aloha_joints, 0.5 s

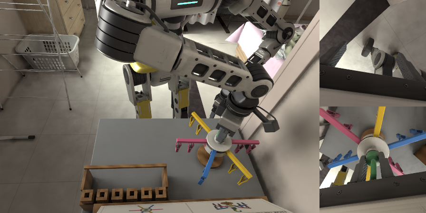R joints 102 15 -113 88 -77 71 39, 459 -35 945, 0 0 -100, 48 -88 0, 26. L joints 48 54 -118 108 -147 48 -81, 218 250 642, 0 0 -100, 26 -97 0, 110. Torso joints 435. Base. Camera 642 -372 1405, -57 34 -74, 43 90 7
[0.843, 0.939, -2.055, 1.877, -2.560, 0.841, -1.416, 1.00, 1.780, 0.264, -1.968, 1.529, -1.346, 1.245, 0.683, 0.24, 0.435, 0.000, 0.000, 0.000]

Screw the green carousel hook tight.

[0.843, 0.939, -2.055, 1.877, -2.559, 0.841, -1.417, 1.00, 1.781, 0.262, -1.976, 1.527, -1.342, 1.237, 0.793, 0.17, 0.434, 0.000, 0.000, 0.000]
